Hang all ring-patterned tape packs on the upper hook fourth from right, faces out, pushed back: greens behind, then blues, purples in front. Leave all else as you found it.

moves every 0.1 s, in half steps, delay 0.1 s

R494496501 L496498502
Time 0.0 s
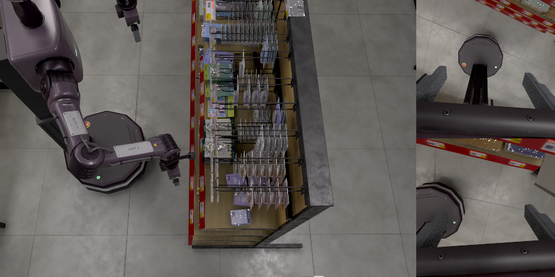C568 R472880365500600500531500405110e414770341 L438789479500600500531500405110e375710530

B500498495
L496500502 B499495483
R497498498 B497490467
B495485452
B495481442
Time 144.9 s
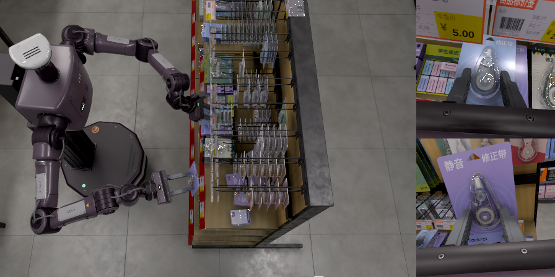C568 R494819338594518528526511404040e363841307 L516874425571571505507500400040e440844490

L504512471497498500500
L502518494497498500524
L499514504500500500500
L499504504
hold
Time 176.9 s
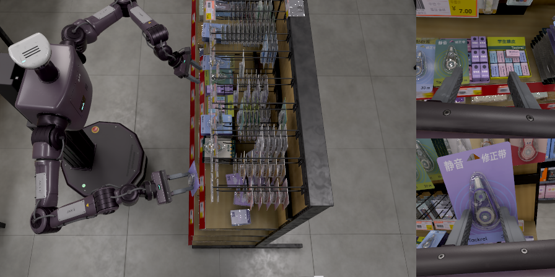C568 R494819338594518528526511404040e363841307 L501877484566574493493497400064e414838550

L532568571505486524500
L549562554504490518500
L550548530502494511500
L543528512
L525510503
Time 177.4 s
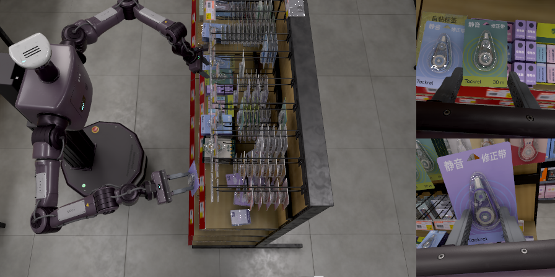C568 R494819338594518528526511404040e363841307 L512892496555584500501499400064e419839545

L504500501501500498500
hold
L497498500
hold
hold
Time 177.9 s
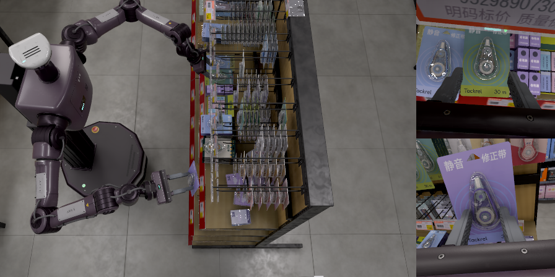C568 R494819338594518528526511404040e363841307 L514893496555583500501499400064e419840545

L500500500
hold
hold
L499498502
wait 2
L510518500
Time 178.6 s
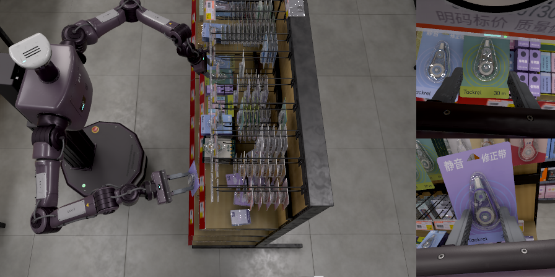C568 R494819338594518528526511404040e363841307 L515893496555583500501499400064e419840544

L521536498
L523540499
L520532500500500500500
L514526501
L509518502
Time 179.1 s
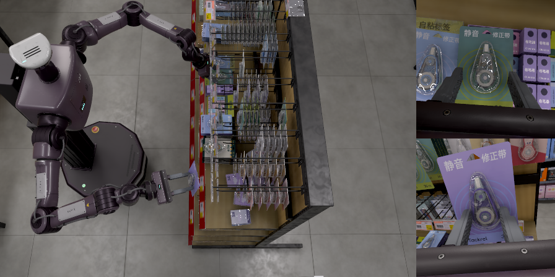C568 R494819338594518528526511404040e363841307 L520902496555584500501500400064e422843541

L503508502
hold
hold
L497498500500500500469
hold
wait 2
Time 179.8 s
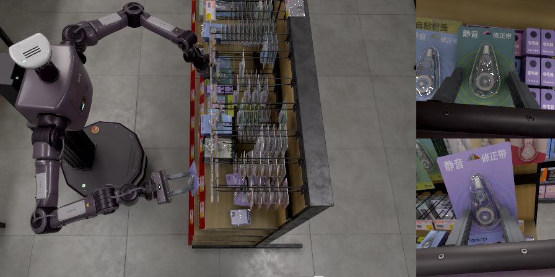C568 R494819338594518528526511404040e363841307 L521903496555584501501500400044e422844540

hold
hold
L496496502
L492478501
L484460501
L479456502
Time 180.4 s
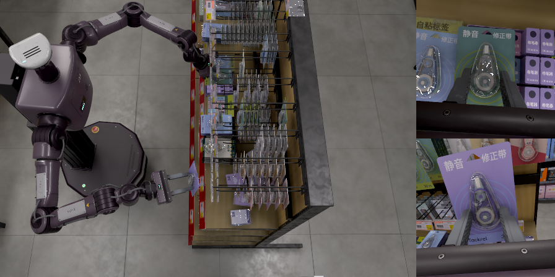C568 R494819338594518528526511404040e363841307 L520900495555584500501500400040e422842541

L478464503
L486480502
hold
hold
hold
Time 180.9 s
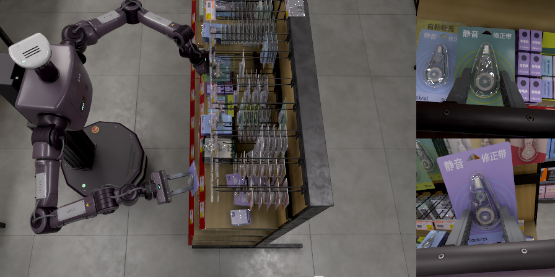C568 R494819338594518528526511404040e363841307 L517895496555584501501500400040e421841542

L467486491499504494500e485492516
L437472481499508492500
L420464473498512489500
L413462466500514487500
L415456460499514484500
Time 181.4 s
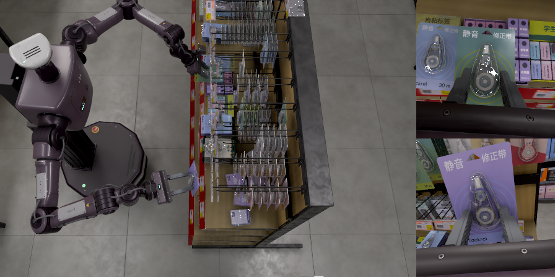C568 R494818338594518528526511404040e363841307 L504889491561579496494499400040e412839551

L421448452498516483500
L437440441496516482500
L457434431494518478500
L476426422493518475500
L488422422493516475500e526490485
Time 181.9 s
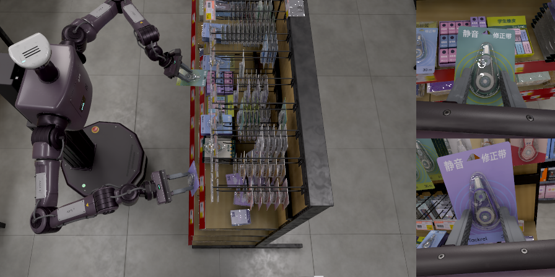C568 R494819338594518528526511404040e363841307 L487873475573567483479498402040e409837554

L496422418492516474500
L502422414492516474500
L504424418493512472500
L505424419493506472500
L506428418494502471500
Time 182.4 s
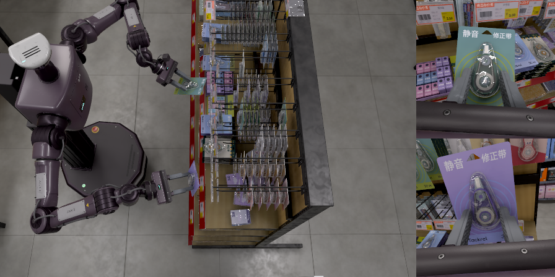C568 R494819338594518528526511404040e363841307 L487852451584546469466499406040e420836544

L508428416494500471500e556490435
L509430417493494470500e554486423
L511430418494490468500
L512436420494488468500
L513442422494484468500
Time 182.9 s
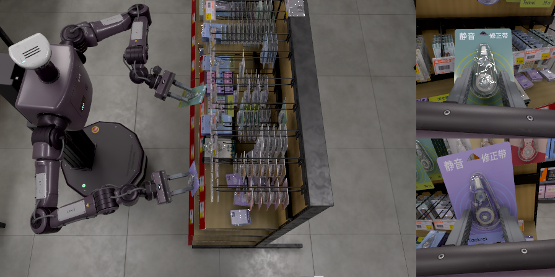C568 R494819338594518528526511404040e363841307 L491831425595515473472503404039e435833523

L512444424494482468500
L512442424494482468500
L514440428494482468500
L517440430494484468500
L522438437496488475500
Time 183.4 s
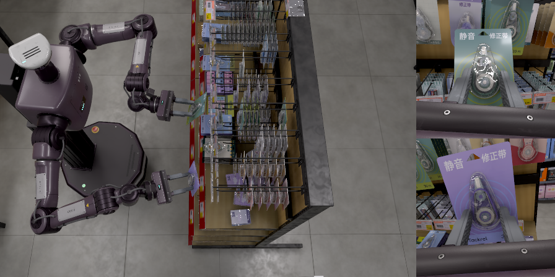C568 R494819338594518528526511404040e363841307 L496817406599488489489503401039e440814496

L528436449498492483500
L528444466
L522454481498500499500
L512472494
hold
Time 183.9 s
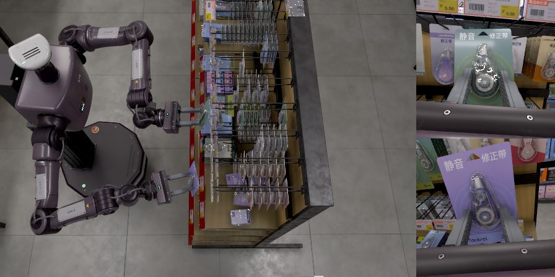C568 R494819338594518528526511404040e363841307 L503803394597477495495502400039e438806484

hold
hold
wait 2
L498498506
hold
hold
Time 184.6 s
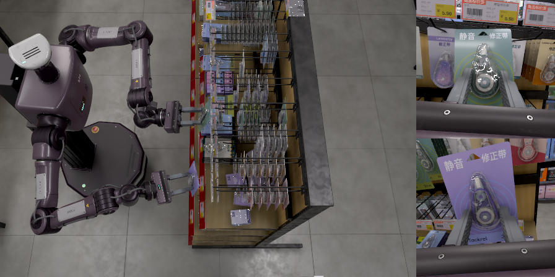C568 R494819338594518528526511404040e363841307 L503803394597477494495502400039e438806485

hold
L500490500504500498500
L502480497508500499500
L504476498510502500500e493478490
L503480500510502500500
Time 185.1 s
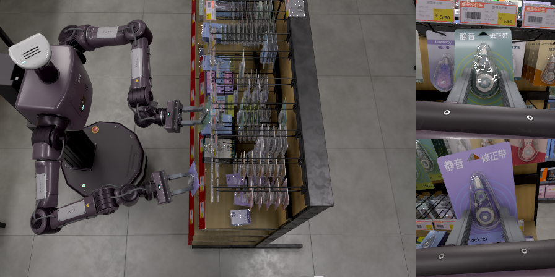C568 R494819338594518528526511404040e363841307 L504800393597477493494507400039e437803484

L504490501
L509498502
L512504504
L512506504
L514504505
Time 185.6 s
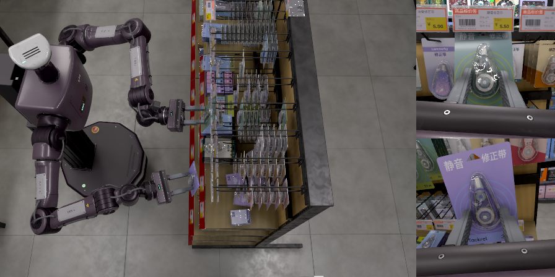C568 R494819338594518528526511404040e363841307 L507799393597477492494510401039e436801483

L514504505
hold
hold
L498498503
L498498503
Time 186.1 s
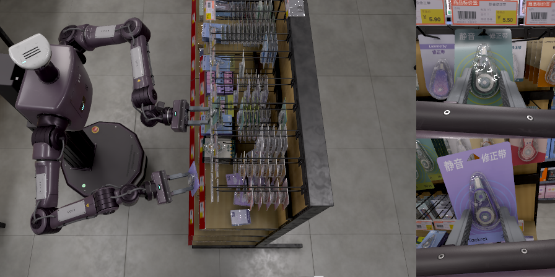C568 R494819338594518528526511404040e363841307 L509800393597477492494510401039e436800483

L498498503
L500500503499498494500
L505502504500498490500
L509502504500498487500
L510502507500498487500
L510502507500498487500
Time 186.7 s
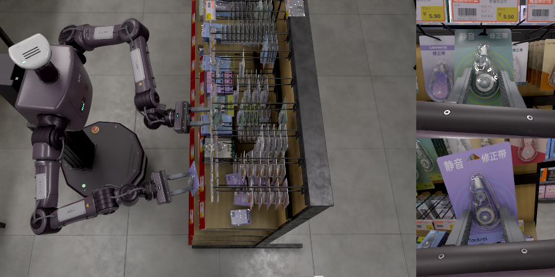C568 R494819338594518528526511404040e363841307 L512801394595469494496510401039e434798480

L510502507500498487500
L514502505500496487500
L516500505498496489500
L518500503500496490500
L516498505500496490525
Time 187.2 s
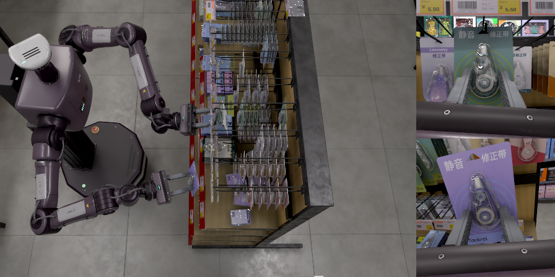C568 R494819338594518528526511404040e363841307 L517803394590457496501511401039e433797474

hold
L499498504
hold
L498500503
hold
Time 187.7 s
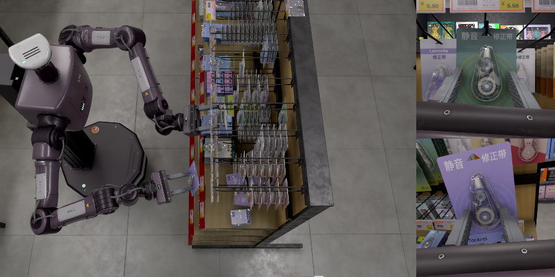C568 R494818338594518528526511404040e363841307 L517802394590456497502510401064e432797473

L493502502
L470514503
L449528505499500502500
L440544510500502510500
L443552520500504520500
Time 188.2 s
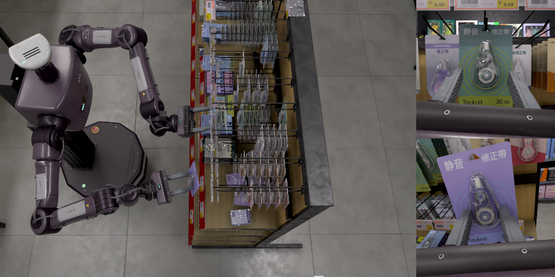C568 R494819338594518528526511404040e363841307 L509809395591459496501510401064e434799477

L459552525499506529500
L477550525498506533500
L485548524498506533500
L486548522499508534500
L483546522499508534500
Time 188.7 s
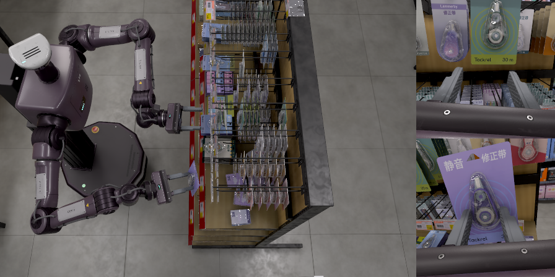C568 R494819338594518528526511404040e363841307 L501824401599492490490508401064e440814493

L484546525499506534500e509586529
L485548526499504534500
L485552524499504534500
L484554525498502536500
L484552528498500536500
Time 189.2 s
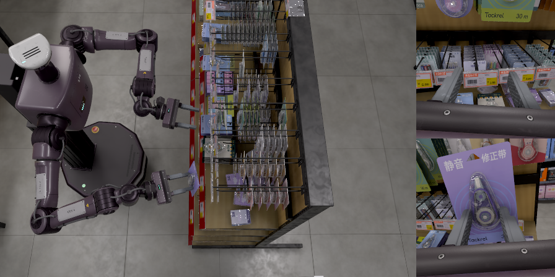C568 R494819338594518528526511404040e363841307 L498839408596526486484503401064e440844497

L486554529498498533500
L489554529498496533500
L492554531499492534500
L493554532502488534500
L496556532502486531500
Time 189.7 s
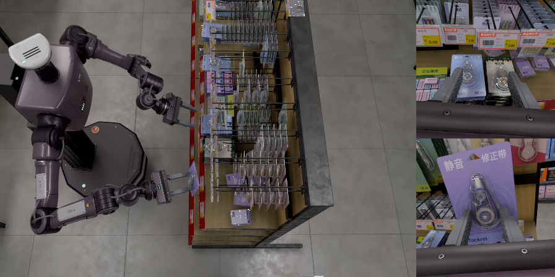C568 R494819338594518528526511404040e363841307 L496853415584553490489499401064e425873482

L505558531503484530500
L527558530503484527500
L548556526502488521500
L554540515500492513500
L547520507
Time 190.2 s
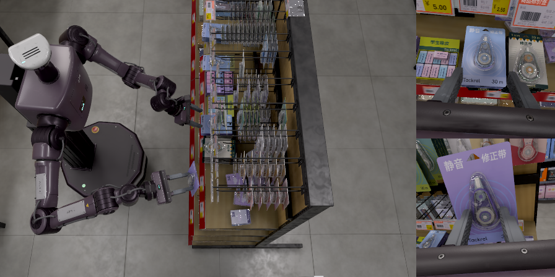C568 R494819338594518528526511404040e363841307 L506869421570571501501500400064e424873478

L526506505
hold
hold
hold
hold
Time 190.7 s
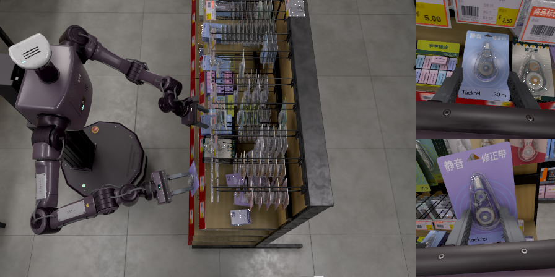C568 R494819338594518528526511404040e363841307 L509870421571571501501499400064e426871480

hold
L513514502e516480512
L526528502e525470526
L529530504
L525526503500500500500
L518520503
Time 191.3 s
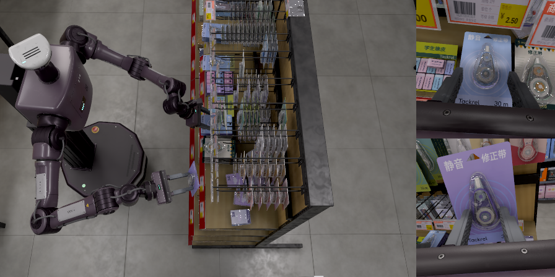C568 R494819338594518528526511404040e363841307 L515876421571571501502500400064e430866486

L512512501
L504506501
hold
hold
L496498502500500500469
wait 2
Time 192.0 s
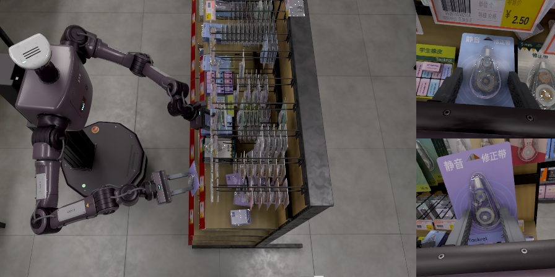C568 R494819338594518528526511404040e363841307 L517878421571571501502500400064e431865487

L499498502
hold
hold
hold
hold
L496494502
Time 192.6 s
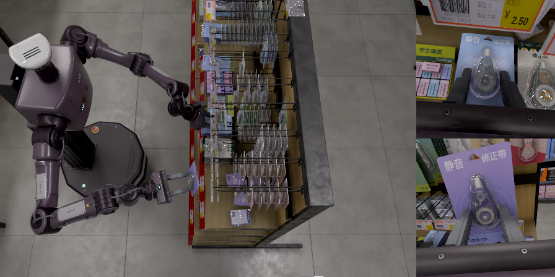C568 R494819338594518528526511404040e363841307 L517878421571571501502500400040e431864487

L489476502500500500504
L479460502
L473460503
L473470503
L483484502
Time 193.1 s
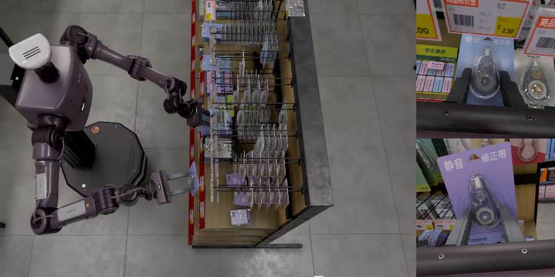C568 R494819338594518528526511404040e363841307 L512870421571571501501500400040e429867481

L492494504
L498498503
hold
hold
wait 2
L464490495499506494500
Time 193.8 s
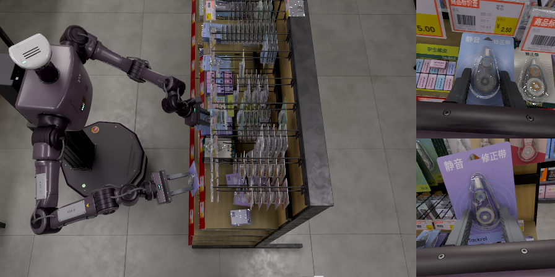C568 R494819338594518528526511404040e363841307 L512870421571571501502500400040e429868481

L430480490500512487500
L409470485499516482500
L404462481497518478500
L419446475496518472500e488516513
L441428471497516468500e516484519
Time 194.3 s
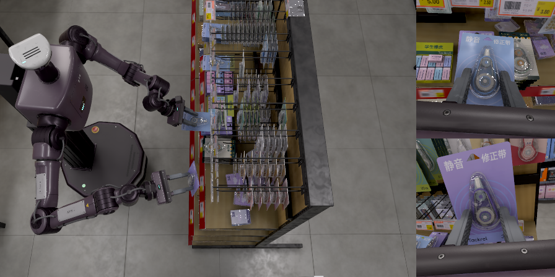C568 R494818338594518528526511404040e363841307 L490861416582556488486499401040e420879483

L470418470496512465500
L491418471495508464500
L503424475495502464500
L508430479495498464500
L512436481495496464500
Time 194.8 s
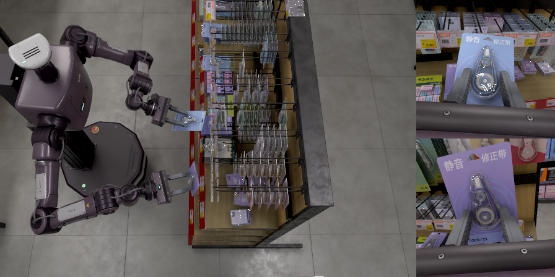C568 R494819338594518528526511404040e363841307 L487842408595527482482501402040e436854495

L514440485495496464500
L517444488495494464500
L517444488495492464500
L515446486495492464500
L514448485495492464500
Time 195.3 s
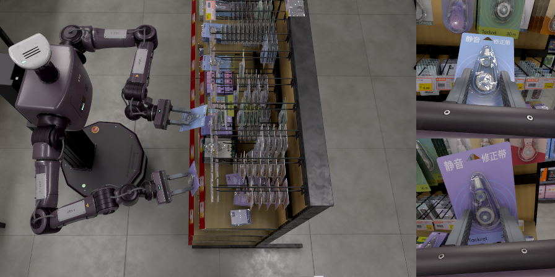C568 R494819338594518528526511404040e363841307 L493825403599488489489501401040e441819494

L514448488495492464500
L514446488496492465500
L520436483497492470500
L528430476497494478500
L528436476498498486500
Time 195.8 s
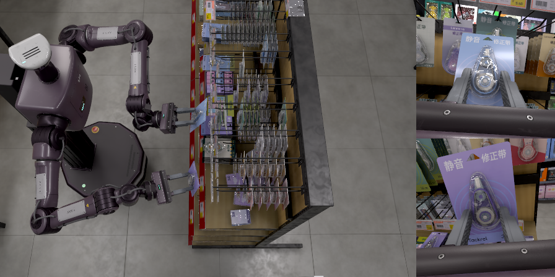C568 R494819338594518528526511404040e363841307 L498811398592461497496499400040e436801480

L524450481
L513472492
hold
hold
hold
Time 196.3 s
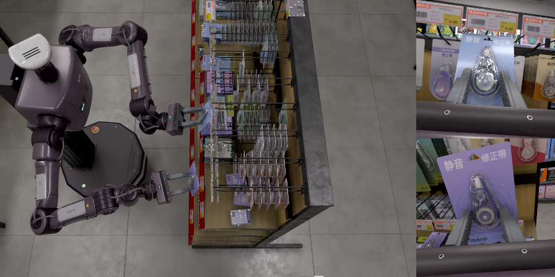C568 R494819338594518528526511404040e363841307 L503802395590457497496499400040e434797477

L500492500
L501486498
L501482498
L501484498e493494482
L504492501
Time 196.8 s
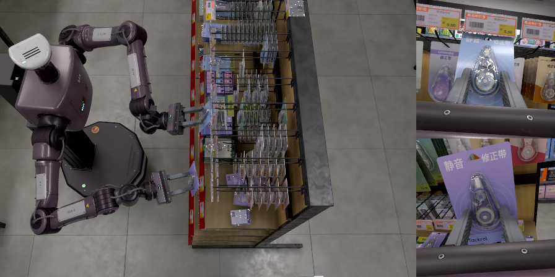C568 R494819338594518528526511404040e363841307 L504799394590457497496499400040e433796476

L506500502
L510504503
L512506504
L512506504
L512504504
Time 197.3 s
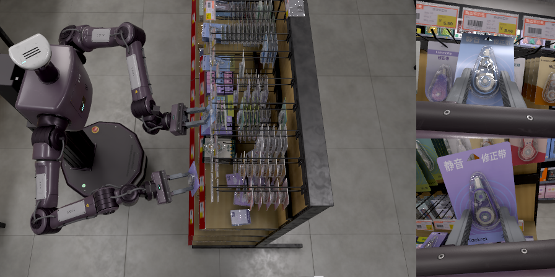C568 R494819338594518528526511404040e363841307 L507800394590457497496499400040e432796474

L506502502
hold
L498498503
hold
hold
L501502506499498494500
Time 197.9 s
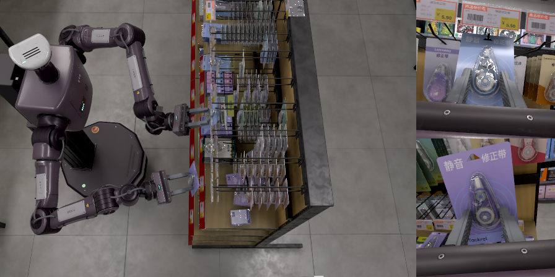C568 R494819338594518528526511404040e363841307 L509801394590457497496499400040e432796474

L505504506500498490500
L509504504500498487500e498506483
L508502506500496487500
L510502507501498488500
L511502506498498489500
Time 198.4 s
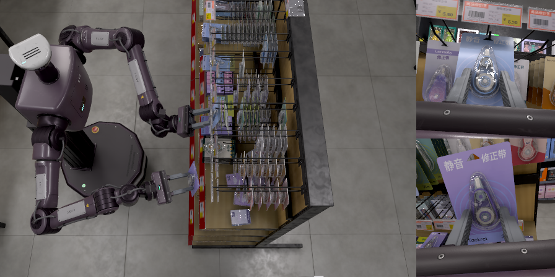C568 R494819338594518528526511404040e363841307 L512802394585447499498500400040e431796470

L514500505498496489500
L516500505498496489500
L519500504498496489500
L516498505500496490524
L508498506499498494500
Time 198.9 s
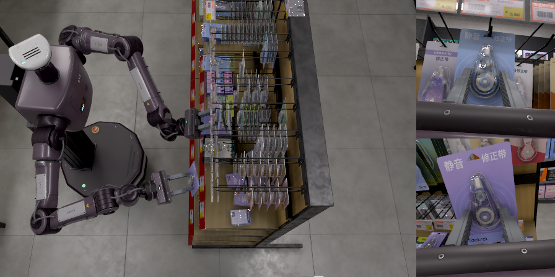C568 R494819338594518528526511404040e363841307 L517803394579438501501499400040e430800463

hold
hold
L496498502
hold
L493502500
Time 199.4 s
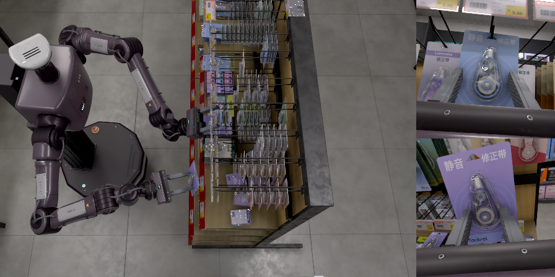C568 R494819338594518528526511404040e363841307 L517803394578438502502499400064e430800463

L470520503
L448540509500502503500
L444550525502504511500
L451550543505506521500
L467544555505508526500
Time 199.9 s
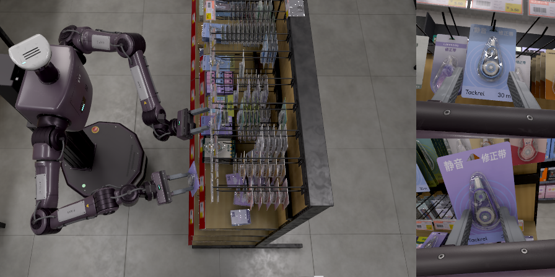C568 R494819338594518528526511404040e363841307 L506813398584445498498501400064e433799473

L479536562505510531500
L484534562507512535500
L485534561507512535500
L485536561507512535500
L485536561505512534500
